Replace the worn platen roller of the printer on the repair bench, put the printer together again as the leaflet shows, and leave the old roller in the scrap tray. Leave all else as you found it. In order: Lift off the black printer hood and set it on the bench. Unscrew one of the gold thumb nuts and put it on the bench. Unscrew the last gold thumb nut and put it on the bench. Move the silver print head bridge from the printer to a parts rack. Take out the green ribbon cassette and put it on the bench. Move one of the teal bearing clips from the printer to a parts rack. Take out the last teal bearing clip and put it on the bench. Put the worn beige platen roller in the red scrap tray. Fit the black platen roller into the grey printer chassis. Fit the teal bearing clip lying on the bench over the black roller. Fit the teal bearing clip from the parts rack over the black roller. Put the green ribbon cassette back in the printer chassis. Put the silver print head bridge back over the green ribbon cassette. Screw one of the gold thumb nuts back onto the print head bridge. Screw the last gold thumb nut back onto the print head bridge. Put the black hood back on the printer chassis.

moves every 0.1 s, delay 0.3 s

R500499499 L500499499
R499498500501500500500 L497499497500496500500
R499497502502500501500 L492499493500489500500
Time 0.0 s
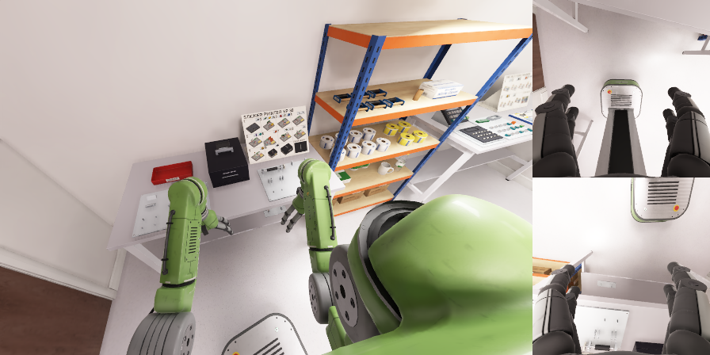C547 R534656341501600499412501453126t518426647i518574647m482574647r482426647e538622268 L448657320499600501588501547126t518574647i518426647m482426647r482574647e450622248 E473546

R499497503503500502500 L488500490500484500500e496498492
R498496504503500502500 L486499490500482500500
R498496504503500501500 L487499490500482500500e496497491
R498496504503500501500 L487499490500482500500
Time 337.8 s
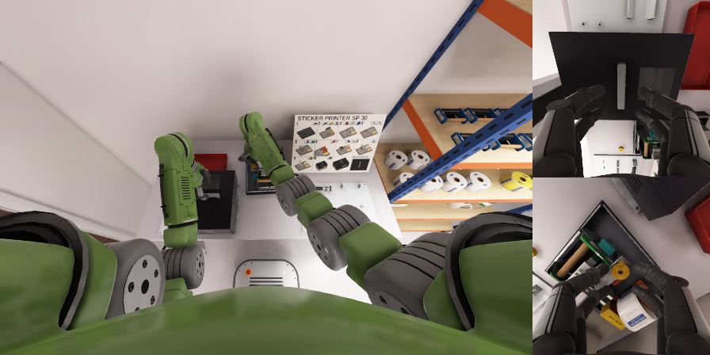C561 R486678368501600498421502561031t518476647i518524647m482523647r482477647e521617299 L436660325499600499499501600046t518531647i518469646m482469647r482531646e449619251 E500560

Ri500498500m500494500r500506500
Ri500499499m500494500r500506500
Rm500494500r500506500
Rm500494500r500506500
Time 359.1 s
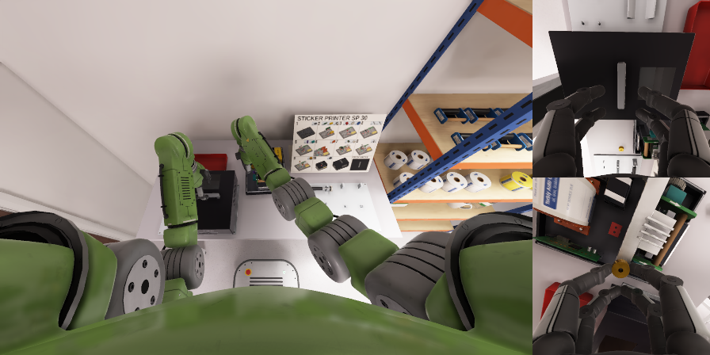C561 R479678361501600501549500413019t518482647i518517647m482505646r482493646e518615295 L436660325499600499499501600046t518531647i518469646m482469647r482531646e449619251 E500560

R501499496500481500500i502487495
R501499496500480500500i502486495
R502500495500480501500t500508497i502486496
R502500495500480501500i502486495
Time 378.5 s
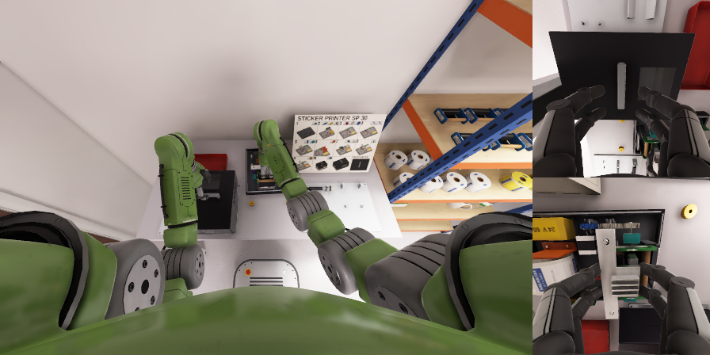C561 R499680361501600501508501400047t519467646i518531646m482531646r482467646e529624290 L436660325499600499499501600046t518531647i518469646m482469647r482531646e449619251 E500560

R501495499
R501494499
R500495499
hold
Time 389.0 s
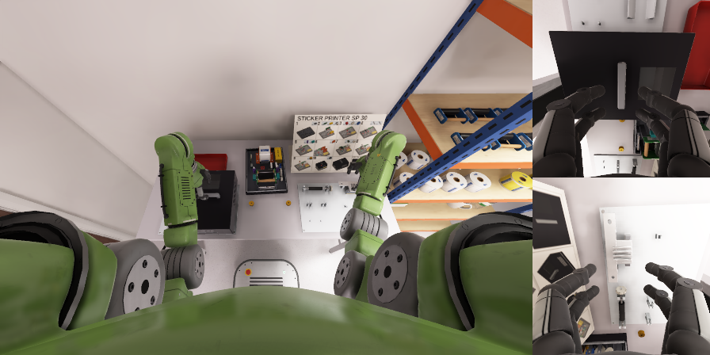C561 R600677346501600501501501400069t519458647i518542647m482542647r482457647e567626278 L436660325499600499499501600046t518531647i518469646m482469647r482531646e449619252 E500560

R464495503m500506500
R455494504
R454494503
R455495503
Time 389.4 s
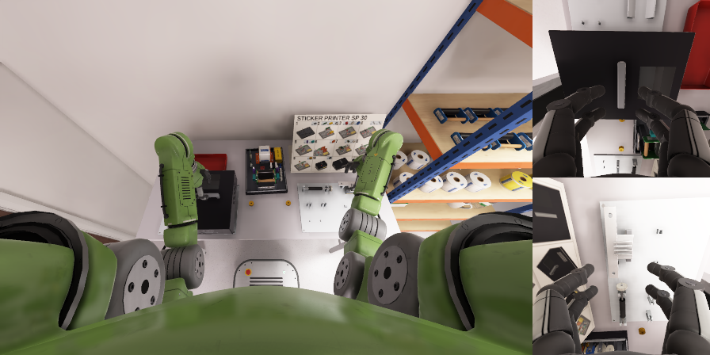C561 R595677347501600501501501400077t519453647i518546647m482546647r482454647e565626277 L435660325499600499499501600046t518531647i518469646m482469647r482531646e448619251 E500560

R455496504500499501500
R456496504
R456496504
R455496503
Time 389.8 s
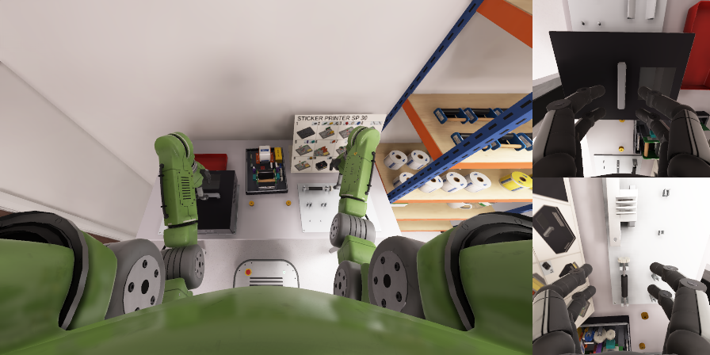C561 R577675348502600501502501400081t519452647i518549647m482548647r482452647e559628275 L436660325499600499499501600046t518531647i518469646m482469647r482531646e449619252 E500560

R454495504
R454495504
R455495504500499500500
R455496502
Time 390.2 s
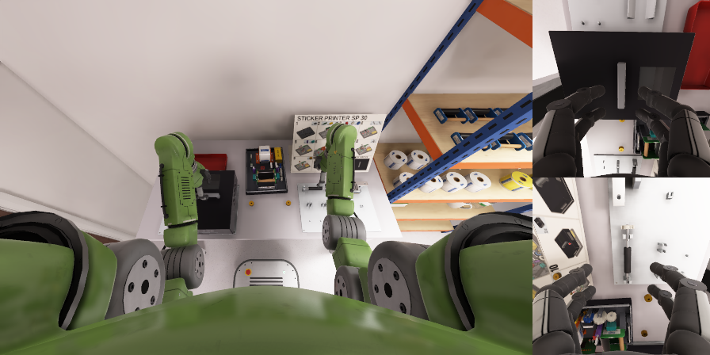C561 R558673350501600501502501400081t519452647i518549647m482548647r482452647e553628275 L436660325499600499499501600046t518531647i518469646m482469647r482531646e449619251 E500560

R455496503500499501500
R456497504500499501500
R456497505500498501500
R456498506
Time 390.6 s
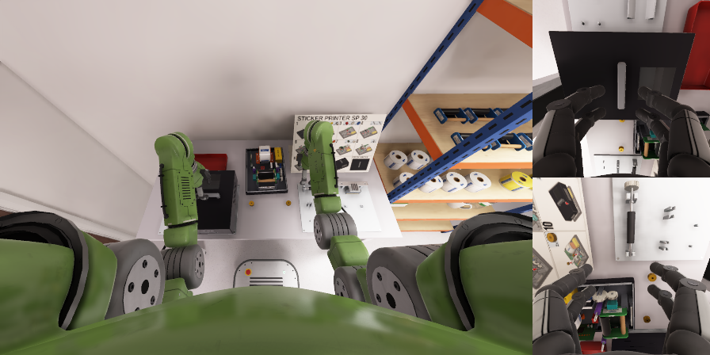C561 R539672352502600501503501400081t519452647i518549647m482548647r482452647e547628277 L436660325499600499499501600046t518531647i518469646m482469647r482531646e449619251 E500560

R456499507500498501500
R456500506
R456501505
R457505502501499500500
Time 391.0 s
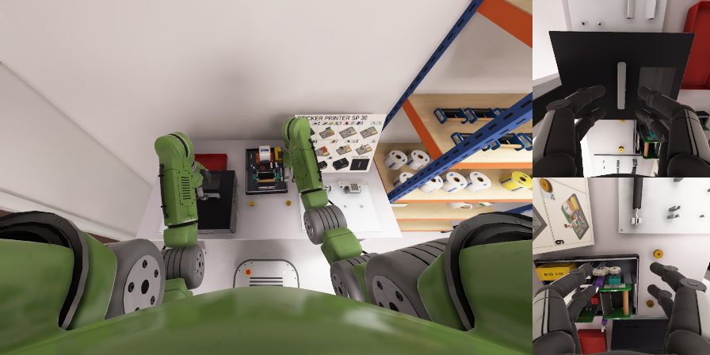C561 R521671354501600501505500400081t519452647i518549647m482548647r482452647e540626281 L436660325499600499499501600046t518531647i518469646m482469647r482531646e449619251 E500560

R460508498
R475506497
R491502498
hold
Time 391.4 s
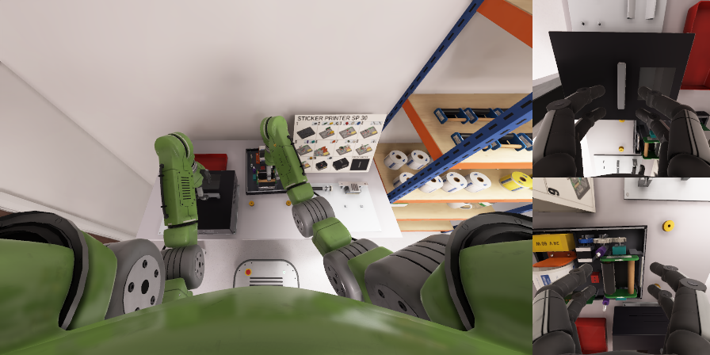C561 R503673356502600500507500400081t519452647i518549647m482549647r482452647e533624286 L436660325499600499499501600046t518531647i518469646m482469647r482531646e449619251 E500560

hold
R502499499500500501500
hold
R501502499t500501500i500499500m500499500r500501500
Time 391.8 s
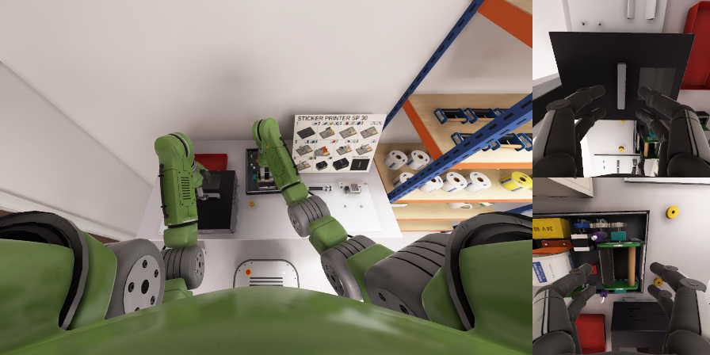C561 R498674356501600501507501400081t519452647i518549647m482549647r482452647e530624286 L436660325499600499499501600046t518531647i518469646m482469647r482531646e449619251 E500560

R501507500
R501511501
R501511501
R501511501
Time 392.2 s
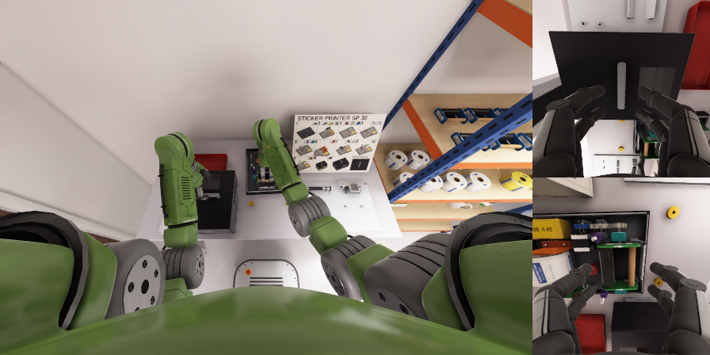C561 R499675356501600501507501400080t519452647i518549647m482548647r482452647e530625286 L436660325499600499499501600046t518531647i518469646m482469647r482531646e449619251 E500560

R501511501
R501508501
hold
hold
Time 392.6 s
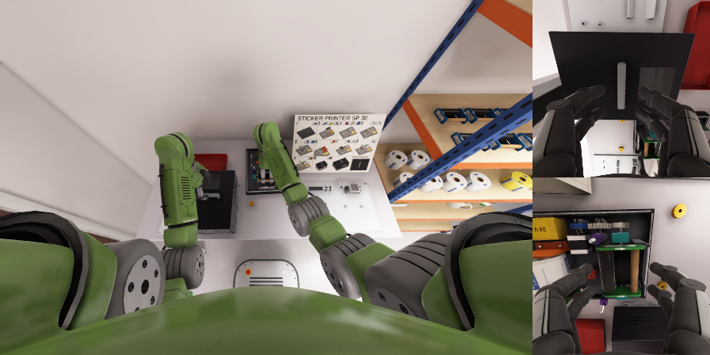C561 R499680356501600500507500400079t519453647i518548647m482548647r482452647e530626286 L436660325499600499499501600046t518531647i518469646m482469647r482531646e449619251 E500560

hold
hold
hold
R502500499
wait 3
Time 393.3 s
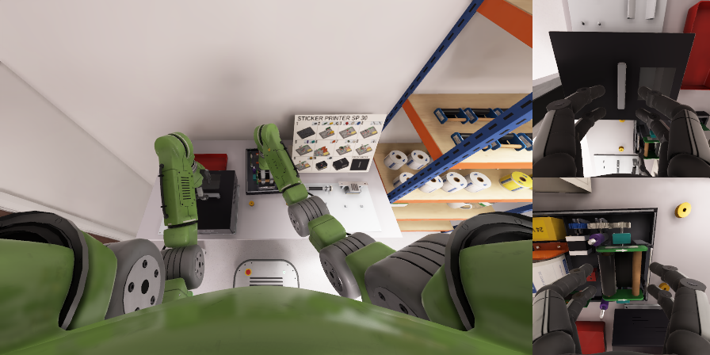C561 R499681357501600501507501400079t519453647i518548647m482548647r482452647e530626287 L436660325499600499499501600046t518531647i518469646m482469647r482531646e449619251 E500560

R500500498
R501502498
R501505498
R501506499
R501506500
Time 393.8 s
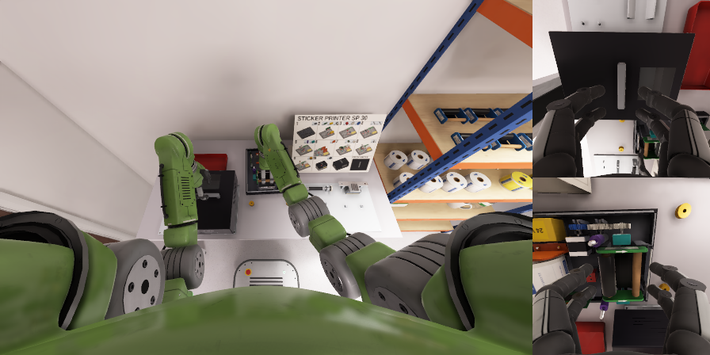C561 R499682357501600501507501400079t519453647i518548647m482548647r482452647e530626286 L436660325499600499499501600046t518531647i518469646m482469647r482531646e449619251 E500560

R501505500
R501506499
R500506498
R500506498
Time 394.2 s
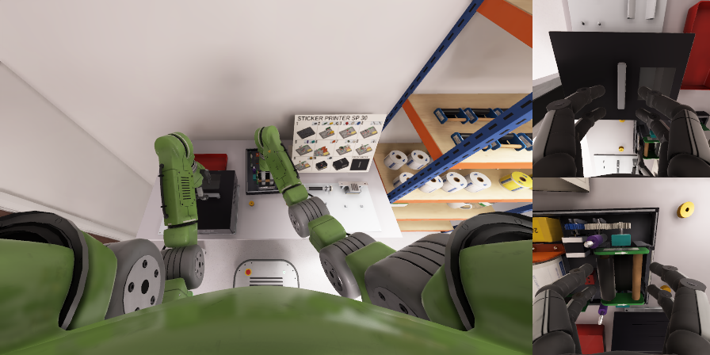C561 R499684357501600501507500400079t519453647i518548647m482548647r482452647e530627286 L436660325499600499499501600046t518531647i518469646m482469647r482531646e449619251 E500560

R501504499
hold
hold
hold
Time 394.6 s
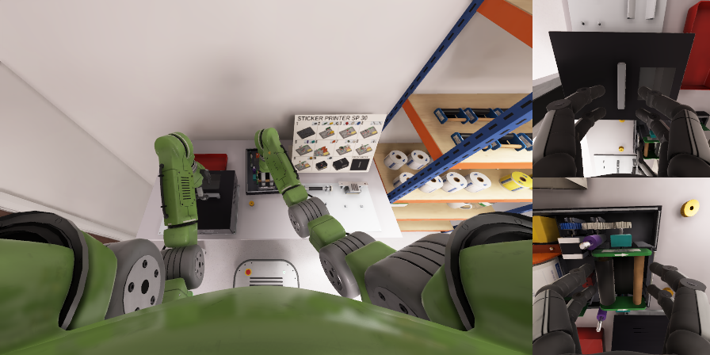C561 R499687357501600501507500400079t519453647i518548647m482548647r482452647e530627286 L436660325499600499499501600046t518531647i518469646m482469647r482531646e449619251 E500560

R500500499t500503500i500497500m500496500r500504500
Rt500504500i500496500m500495500
R499499499m500495500r500504500
Rt500503500i500496500m500495500r500505500
Rt500504500i500496500m500495500
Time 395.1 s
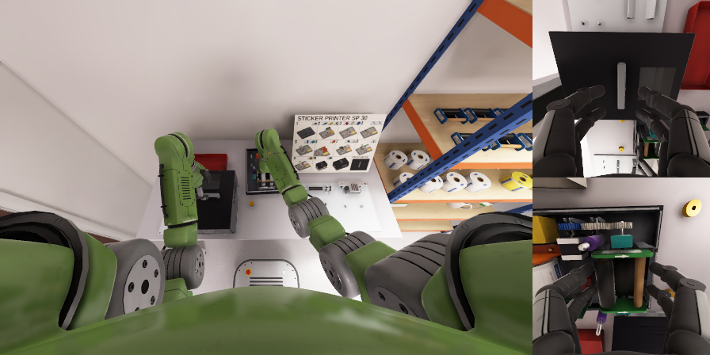C561 R499688357501600501507501400076t519454647i518547647m482546647r482454647e530627286 L436660325499600499499501600046t518531647i518469646m482469647r482531646e449619251 E500560

R500500500t500504500i500496500m500495500r500505500
Rt500505500i500495500m500495500r500505500
R500499499t500505500i500495500m500499500r500500499
Rt500501500i500499500m500498500r500502500
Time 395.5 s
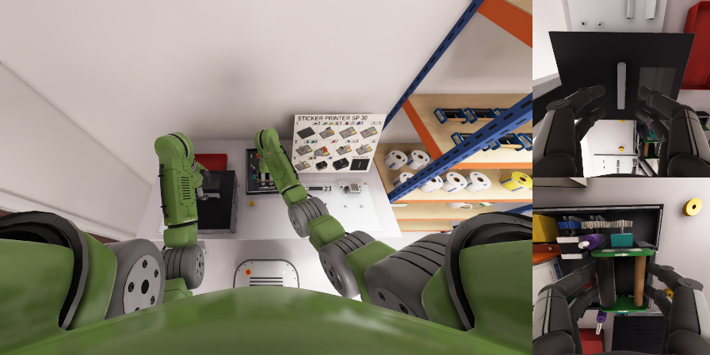C561 R499687357501600501507501400067t519459647i518542647m482541647r482459647e530627286 L436660325499600499499501600046t518531647i518469646m482469647r482531646e449619251 E500560

Rt500508498i500489498m500487498r500513498
Rt500515497i500478496m500477496r500524496
Rt500520496i500471493m500470493r500529493
hold
hold
Ri500473494
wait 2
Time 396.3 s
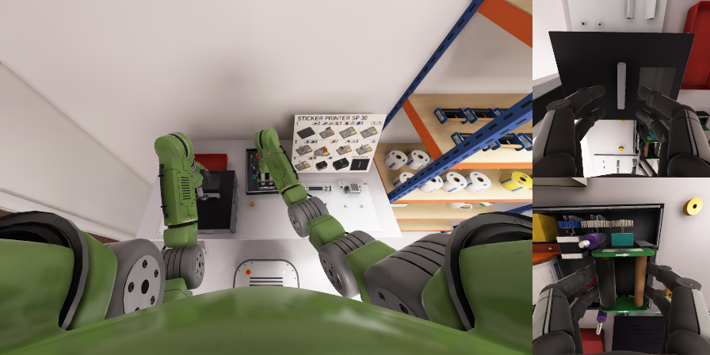C561 R498687357501600501507501400061t519462646i518539647m482539646r482462646e530627286 L436660325499600499499501600046t518531647i518469646m482469647r482531646e449619251 E500560

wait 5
R500498499
R500496499
R500495499
R500494498
R501494498
R501494498
R501494498
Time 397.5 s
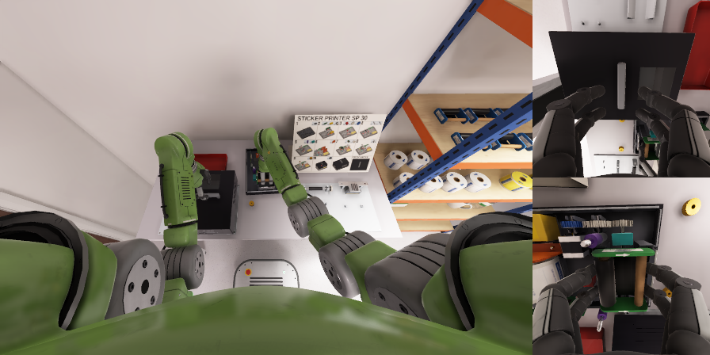C561 R498686357501600501507501400061t519462646i518539647m482539646r482462646e530627286 L436660325499600499499501600046t518531647i518469646m482469647r482531646e449619251 E500560

R501494499
R501494500
R501494499
R500495498
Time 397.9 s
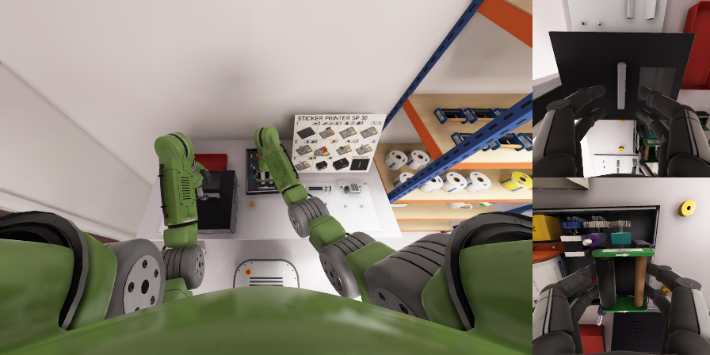C561 R499684357501600501507501400061t519462646i518539647m482539646r482462646e530627286 L436660325499600499499501600046t518531647i518469646m482469647r482531646e449619251 E500560

hold
hold
hold
R503493489
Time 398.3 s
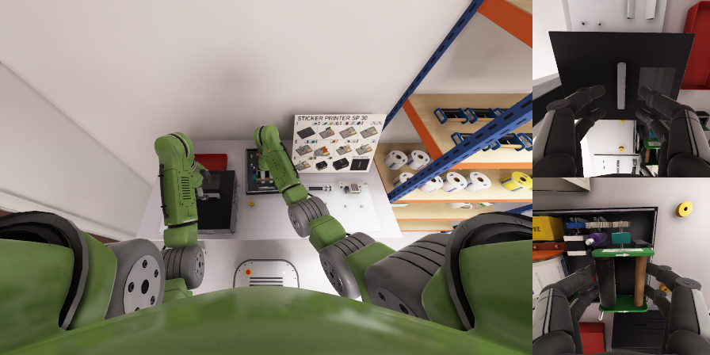C561 R498682356501600501507501400061t519462646i518539647m482539646r482462646e530626286 L436660325499600499499501600046t518531647i518469646m482469647r482531646e449619251 E500560

R504488478501500500500
R505492469
R505499465500501500500
R505503464499502500500
R505503464
